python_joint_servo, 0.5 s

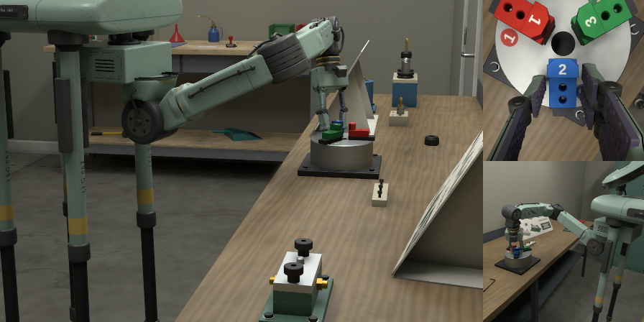R joints -1 114 -82 98 106 -107 -35, 562 350 109, 19 -20 -96, -71 -71 0, 38. Torso joints 617. Base. Camera 1251 -1548 492, -44 87 -23, 89 45 -1
arm.servo_j([-0.015, 1.995, -1.437, 1.707, 1.851, -1.865, -0.619])
arm.gripper.move(0.038)
torso.move(0.617)
base.move(0.000, 0.000, 0.000)

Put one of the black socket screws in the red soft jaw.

arm.servo_j([0.008, 2.000, -1.380, 1.671, 1.885, -1.882, -0.650])
arm.gripper.move(0.042)
